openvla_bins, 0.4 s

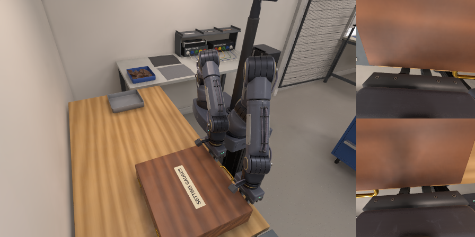R 164 202 991, -2 80 60, -41 -56 72, 26. L 258 330 825, -2 80 60, -41 -55 72, 24. Base. Camera 772, 2 -80 -60

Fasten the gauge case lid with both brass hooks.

129 128 128 127 128 129 46 128 128 128 129 128 128 41 128 128 128
